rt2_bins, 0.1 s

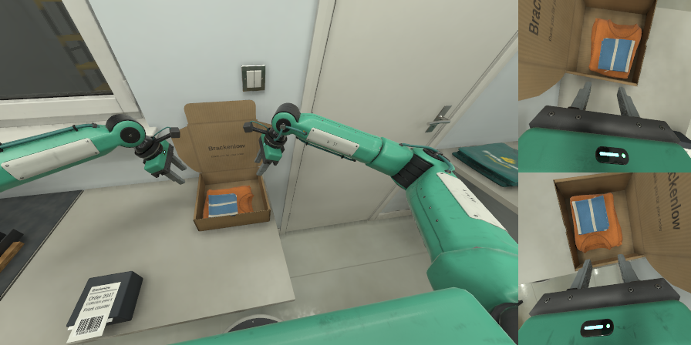R 607 -83 231, 15 35 -93, 99 -1 16, 50. L 607 190 230, 15 -35 -92, -99 -3 -15, 50. Base. Camera 138 -12 646, 72 -11 -69, -15 -99 0

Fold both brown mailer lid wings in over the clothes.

0 134 118 138 129 128 129 140 134 134 138 126 128 127 138 128 128 128
